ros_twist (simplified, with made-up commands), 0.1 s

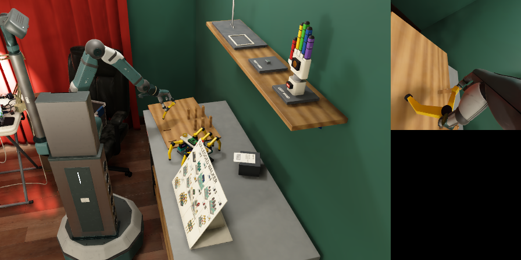R 280 -502 146, -20 -45 -87, 80 -58 12, 51, tips 16 2 125, 14 91 126, 7 45 63. Base. Camera -1552 -529 1258, 81 -6 -58, -7 -100 0

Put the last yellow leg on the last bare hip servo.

twist: {linear: {x: -0.007, y: 0.012, z: 0.026}, angular: {x: -0.19, y: 0.47, z: 0.46}}
gripper: {position: 0.036}
thumb: {thumb_x: 0.000, thumb_y: 0.000, thumb_z: 0.000}
index: {index_x: 0.000, index_y: 0.000, index_z: 0.000}
middle: {middle_x: 0.000, middle_y: 0.000, middle_z: 0.000}
cmd_vel: {linear: {x: 0.000, y: 0.000}, angular: {z: 0.00}}
